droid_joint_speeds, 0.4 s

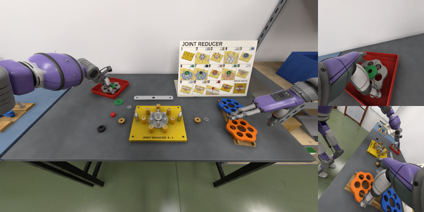R joints 114 84 -86 96 124 -77 -75, 425 -367 88, 0 -2 -100, 14 99 -2, 96, tips 15 -7 124, 27 143 98, 4 133 118, -10 35 63. L joints 123 35 -120 55 83 -35 61, 736 299 24, 10 -20 -97, -91 -42 -1, 96, tips 17 1 124, 27 -142 99, 3 -127 120, -10 -35 63. Torso joints 387. Base. Head 0 45. Camera 181 0 419, 71 0 -71, 0 -100 0

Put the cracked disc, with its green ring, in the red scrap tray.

[0.00, 0.00, 0.00, 0.00, 0.00, 0.00, 0.00, 0.00, 0.000, 0.000, 0.000, 0.000, 0.000, 0.000, 0.000, 0.000, 0.000, 0.000, 0.000, 0.000, -0.04, -0.02, 0.01, -0.04, 0.00, 0.02, -0.01, 0.00, 0.000, 0.000, 0.000, 0.000, 0.000, 0.000, 0.000, 0.000, 0.000, 0.000, 0.000, 0.000, 0.000, 0.000, 0.000, 0.000, 0.00, 0.00]
